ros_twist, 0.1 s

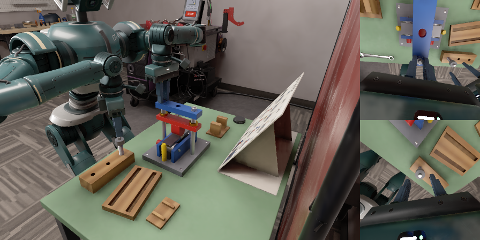R 327 -157 144, 0 1 -100, 82 -58 -1, 50. L 393 3 209, 0 0 -100, -15 -99 0, 16. Base. Camera 827 -572 522, -47 74 -49, 84 54 1

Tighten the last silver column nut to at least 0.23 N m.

right_twist: {linear: {x: 0.000, y: 0.000, z: 0.000}, angular: {x: 0.00, y: 0.00, z: 0.00}}
right_gripper: {position: 0.050}
left_twist: {linear: {x: 0.000, y: 0.000, z: -0.005}, angular: {x: -0.01, y: 0.00, z: -0.46}}
left_gripper: {position: 0.000}
cmd_vel: {linear: {x: 0.000, y: 0.000}, angular: {z: 0.00}}
